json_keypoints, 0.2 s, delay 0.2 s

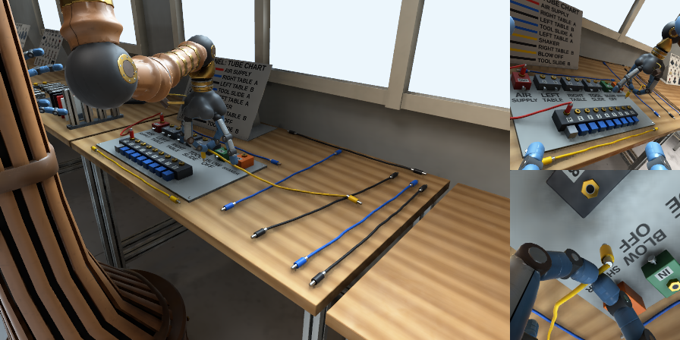R 371 -190 87, 0 0 -100, 100 2 0, 0, tips 0 -9 166, 121 0 174, 0 9 166, -120 0 174. L 122 297 244, 84 -55 2, -19 -26 95, 195, tips 0 110 179, 110 0 179, 0 -109 179, -109 0 179. Camera -220 -1006 505, 63 64 -44, 72 -70 0
{"right": {"points": [370.4, -189.9, 206.9, 360.6, -190.3, 86.9, 380.6, -189.9, 86.9], "thumb": [0.0, -9.1, 165.7], "index": [120.9, 0.1, 174.3], "middle": [0.1, 9.3, 166.0], "ring": [-120.4, -0.1, 174.2]}, "left": {"points": [21.6, 362.1, 242.5, 101.7, 268.2, 346.3, 142.4, 324.9, 142.5], "thumb": [0.0, 109.8, 178.6], "index": [110.1, 0.0, 178.6], "middle": [0.0, -109.4, 179.4], "ring": [-109.3, 0.0, 179.3]}}

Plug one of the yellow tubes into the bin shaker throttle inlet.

{"right": {"points": [370.4, -189.8, 207.0, 360.4, -190.3, 87.0, 380.8, -189.9, 87.0], "thumb": [0.0, -1.9, 159.9], "index": [121.0, 0.1, 174.2], "middle": [0.1, -0.3, 159.6], "ring": [-120.5, -0.1, 174.1]}, "left": {"points": [21.7, 362.3, 242.5, 101.9, 268.4, 346.3, 142.5, 324.9, 142.4], "thumb": [0.0, 110.3, 178.7], "index": [110.2, 0.0, 178.5], "middle": [0.0, -109.8, 179.2], "ring": [-109.9, 0.0, 179.5]}}
